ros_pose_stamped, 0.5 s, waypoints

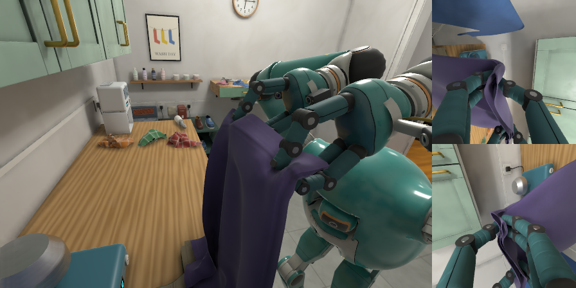R 545 -1 1324, 92 -17 -35, -32 19 -93, 0, tips 0 -11 146, 12 3 147, -12 3 146. L 573 117 1324, 92 -18 -36, 33 -19 93, 0, tips 0 -6 141, 12 -22 146, -12 -21 145. Base. Camera 728 252 1433, -42 -79 -44, -89 45 3
right_pose: {position: {x: 0.5451, y: -0.0013, z: 1.3244}, orientation: {x: -0.485, y: 0.662, z: -0.414, w: 0.393}}
right_gripper: {position: 0.0000}
right_thumb: {thumb_x: 0.0000, thumb_y: -0.0112, thumb_z: 0.1456}
right_index: {index_x: 0.0115, index_y: 0.0034, index_z: 0.1466}
right_middle: {middle_x: -0.0115, middle_y: 0.0034, middle_z: 0.1460}
left_pose: {position: {x: 0.5731, y: 0.1172, z: 1.3237}, orientation: {x: 0.668, y: 0.483, z: 0.386, w: 0.415}}
left_gripper: {position: 0.0000}
left_thumb: {thumb_x: 0.0000, thumb_y: -0.0058, thumb_z: 0.1413}
left_index: {index_x: 0.0115, index_y: -0.0218, index_z: 0.1457}
left_middle: {middle_x: -0.0115, middle_y: -0.0214, middle_z: 0.1455}
base: {forward: 0.0000, left: 0.0000, turn_left: 0.000}

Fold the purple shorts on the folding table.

right_pose: {position: {x: 0.5913, y: -0.0213, z: 1.3645}, orientation: {x: -0.461, y: 0.651, z: -0.431, w: 0.421}}
right_thumb: {thumb_x: 0.0000, thumb_y: 0.0172, thumb_z: 0.1288}
right_index: {index_x: 0.0115, index_y: -0.0185, index_z: 0.1337}
right_middle: {middle_x: -0.0115, middle_y: -0.0166, middle_z: 0.1342}
left_pose: {position: {x: 0.6186, y: 0.0979, z: 1.3687}, orientation: {x: 0.654, y: 0.460, z: 0.420, w: 0.428}}
left_thumb: {thumb_x: 0.0000, thumb_y: -0.0239, thumb_z: 0.1283}
left_index: {index_x: 0.0115, index_y: -0.0018, index_z: 0.1387}
left_middle: {middle_x: -0.0115, middle_y: -0.0036, middle_z: 0.1391}
base: {forward: 0.0003, left: -0.0001, turn_left: 0.000}
